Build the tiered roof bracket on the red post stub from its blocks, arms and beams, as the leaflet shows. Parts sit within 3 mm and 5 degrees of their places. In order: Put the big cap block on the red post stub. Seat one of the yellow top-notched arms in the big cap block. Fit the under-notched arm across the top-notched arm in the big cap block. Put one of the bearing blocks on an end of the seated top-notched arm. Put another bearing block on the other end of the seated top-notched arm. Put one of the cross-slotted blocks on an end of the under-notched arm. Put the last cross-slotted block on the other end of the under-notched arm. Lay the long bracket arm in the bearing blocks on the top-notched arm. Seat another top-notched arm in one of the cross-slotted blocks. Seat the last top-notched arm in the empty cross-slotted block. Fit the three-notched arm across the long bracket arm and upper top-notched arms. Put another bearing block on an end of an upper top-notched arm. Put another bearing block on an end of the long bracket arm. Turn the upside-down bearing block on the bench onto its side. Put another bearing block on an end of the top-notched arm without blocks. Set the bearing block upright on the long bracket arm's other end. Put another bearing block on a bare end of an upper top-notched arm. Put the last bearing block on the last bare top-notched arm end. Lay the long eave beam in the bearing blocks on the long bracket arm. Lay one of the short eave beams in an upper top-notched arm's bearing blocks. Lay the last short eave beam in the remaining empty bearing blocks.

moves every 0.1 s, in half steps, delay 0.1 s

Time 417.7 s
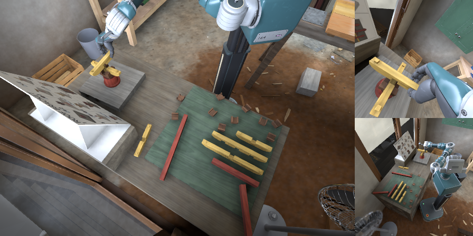C562 R413668426498600495410500544015t515532624i524563625m506562625r490543556l478542551e489601481

hold
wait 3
R504498495
Rt501513496i499491497
R504500495
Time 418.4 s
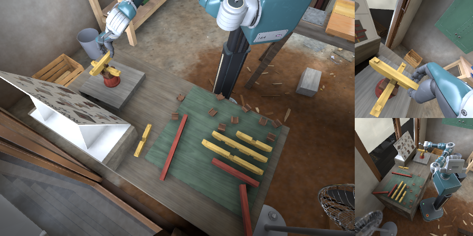C562 R414668425498600495410500544015t515532624i524562625m506562625r490543556l478542551e489601481

hold
hold
R507504498497498503500
R510510497496496505500
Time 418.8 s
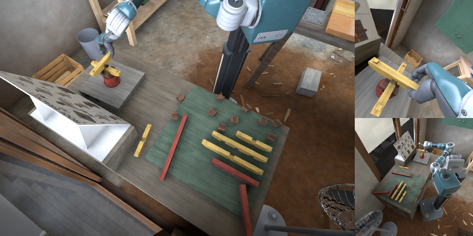C562 R414668425497600494410500544015t515532624i524562625m506562625r490543556l478542551e490602481

R509508499496498505500
hold
R503500499
hold
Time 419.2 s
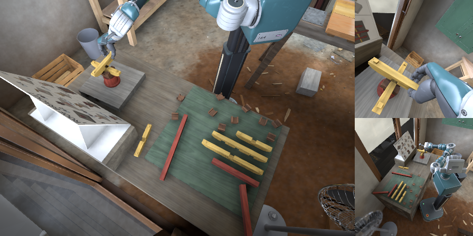C562 R415670425495600493410499543015t515532624i524562625m506562625r490543556l478542551e491603483

hold
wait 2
R503500499501502498500
R503500499503504497500
R503502499
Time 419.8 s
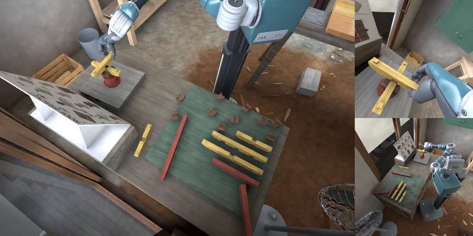C562 R415670425497600494410500544015t515532624i524562625m506562625r490543556l478542551e490603482

R503502499
R502506501
R503508499
R503508499
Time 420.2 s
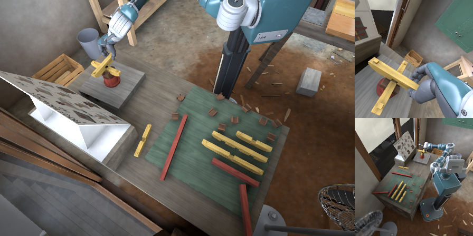C562 R415672425497600494410500544015t515532624i524562625m506562625r490543556l478542551e490603481

R501506496
R503504499
R503502499
hold
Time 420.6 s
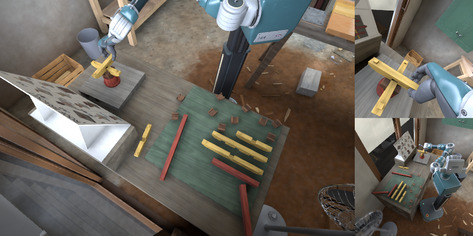C562 R414673425497600494410500544015t515532624i524562625m506562625r490543556l478542551e489604481

R503500497
hold
Rt502514496
R503498499
hold
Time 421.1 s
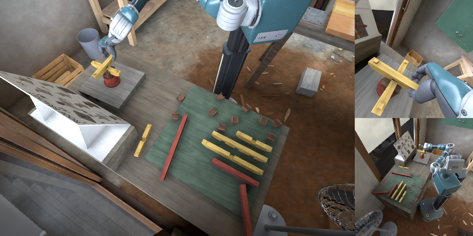C562 R415673425497600494410500544015t515532624i524562625m506562624r490543556l478542551e489604481

hold
R502502501497498501500
R504504501495498502500
R504506501497498503500
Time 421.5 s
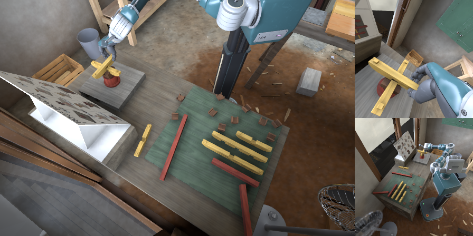C562 R414674425496600492410500543015t515532624i524562625m506562624r490543556l478542551e490604482

R503506499
R501506498
R501506498
hold
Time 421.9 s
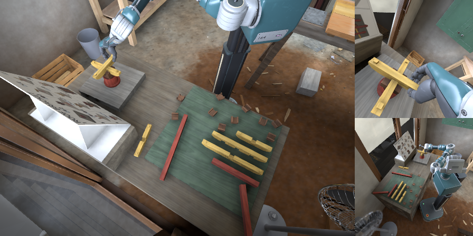C562 R414675425496600492410499543015t515532624i524562625m506562624r490543556l478542551e490605482

hold
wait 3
R503502499
R504508500501502498500
R503510497
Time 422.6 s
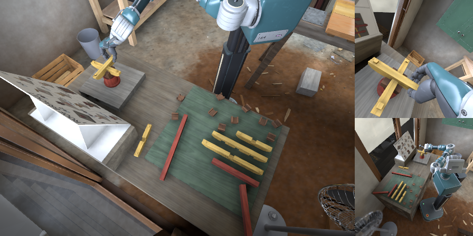C562 R414676426496600492410500543015t515532624i524562625m506562624r490543556l478542551e490606482

R503508497
R503504497
hold
hold
